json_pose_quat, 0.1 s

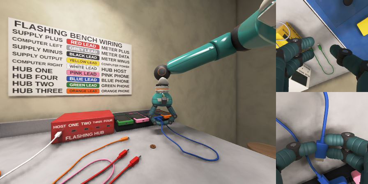R 380 -432 39, 1 0 -100, 76 64 1, 10, tips 0 -16 129, 12 11 130, -12 12 131. L 336 435 235, 19 9 -98, -44 90 0, 24, tips 0 21 146, 12 -20 147, -12 -20 147. Base. Head -45 0. Camera 163 -64 188, 71 -71 0, -71 -71 0
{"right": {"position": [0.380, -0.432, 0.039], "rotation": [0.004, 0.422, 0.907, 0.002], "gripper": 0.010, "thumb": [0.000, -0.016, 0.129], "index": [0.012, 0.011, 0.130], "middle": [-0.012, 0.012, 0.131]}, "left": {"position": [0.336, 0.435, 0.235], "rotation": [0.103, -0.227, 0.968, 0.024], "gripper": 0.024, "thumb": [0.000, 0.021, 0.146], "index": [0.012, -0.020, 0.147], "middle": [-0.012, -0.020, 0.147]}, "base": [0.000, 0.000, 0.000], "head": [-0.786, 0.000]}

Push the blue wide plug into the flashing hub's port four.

{"right": {"position": [0.370, -0.417, 0.070], "rotation": [-0.002, 0.365, 0.931, -0.001], "gripper": 0.000, "thumb": [0.000, -0.009, 0.125], "index": [0.012, 0.007, 0.128], "middle": [-0.012, 0.006, 0.128]}, "left": {"position": [0.336, 0.436, 0.235], "index": [0.012, -0.019, 0.147]}}
